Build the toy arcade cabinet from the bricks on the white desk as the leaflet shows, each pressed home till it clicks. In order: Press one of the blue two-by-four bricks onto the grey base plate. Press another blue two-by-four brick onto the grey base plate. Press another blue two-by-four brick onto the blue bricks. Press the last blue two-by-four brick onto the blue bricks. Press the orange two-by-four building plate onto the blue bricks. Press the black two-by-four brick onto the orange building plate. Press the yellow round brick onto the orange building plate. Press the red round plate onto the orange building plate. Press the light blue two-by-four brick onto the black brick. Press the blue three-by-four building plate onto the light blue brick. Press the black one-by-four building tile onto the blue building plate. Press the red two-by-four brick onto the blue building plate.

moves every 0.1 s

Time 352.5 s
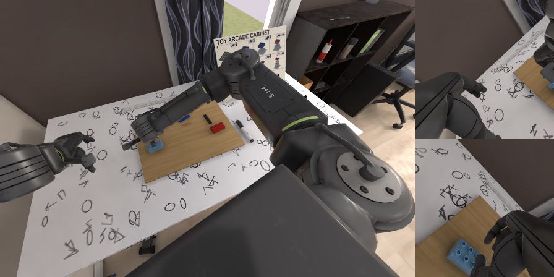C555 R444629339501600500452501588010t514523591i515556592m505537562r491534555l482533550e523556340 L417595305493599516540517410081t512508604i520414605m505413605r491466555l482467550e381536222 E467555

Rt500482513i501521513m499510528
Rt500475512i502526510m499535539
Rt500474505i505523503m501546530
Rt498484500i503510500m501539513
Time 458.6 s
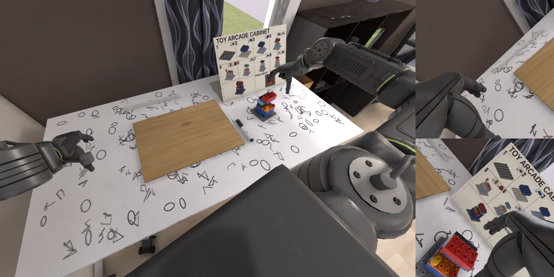C555 R577600392501600500442501581081t513490603i520589605m505590606r492534556l482533550e610552304 L417594305493599516540517410081t512508604i520414605m505413605r491466555l482467550e380535222 E467555

R525482488
R524485489
R522487489
R520490490
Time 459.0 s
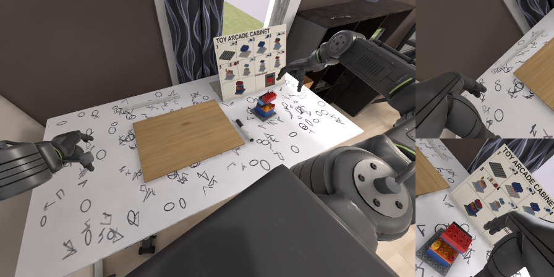C555 R585595389500600500442501581081t512489603i520589605m505590606r492534556l482533550e612554299 L417594305493599516540517410081t512508604i520414605m505413605r491466555l482467550e380535222 E467555

R517492491
R514494492
R510495494
R506496496
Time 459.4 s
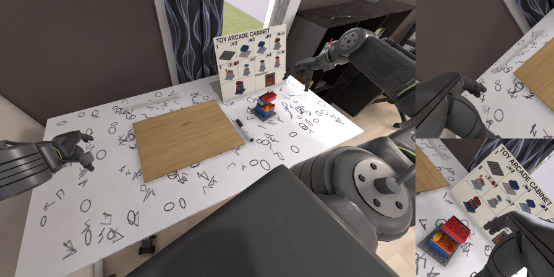C555 R589594387500600500442501581081t512489603i520589605m505590606r492534556l482533550e613554296 L417594305493599516540517410081t512508604i520414605m505413605r491466555l482467550e380535222 E467555

R503497498
hold
hold
hold
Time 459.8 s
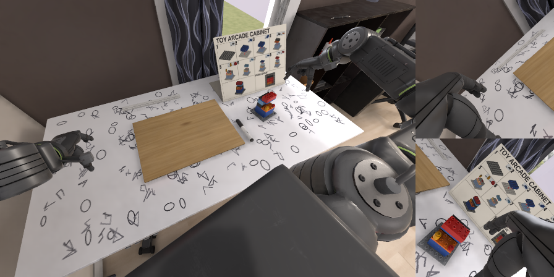C555 R590593387501600499442501581081t512489603i520589605m505590606r492534556l482533550e613554296 L417594305493599516540517410081t512508604i520414605m505413605r491466555l482467550e380535222 E467555

hold
hold
hold
hold
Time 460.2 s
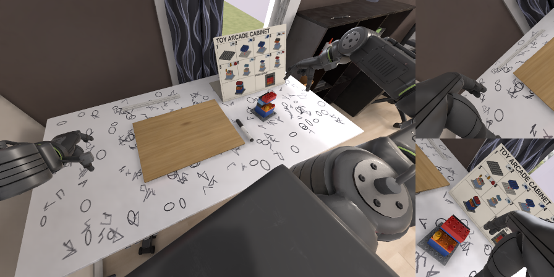C555 R590593387501600499442501581081t512489603i520589605m505590606r492534556l482533550e613554296 L417594305493599516540517410081t512508604i520414605m505413605r491466555l482467550e380535222 E467555

hold
hold
hold
hold
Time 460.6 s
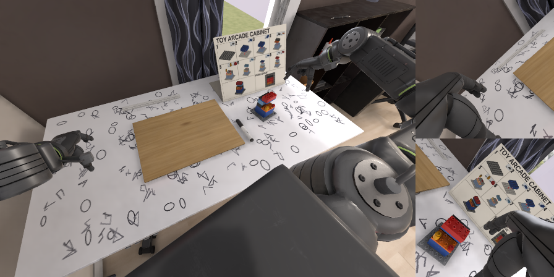C555 R590593387501600499442501581081t512489603i520589605m505590606r492534556l482533550e613554296 L417594305493599516540517410081t512508604i520414605m505413605r491466555l482467550e380535222 E467555

done
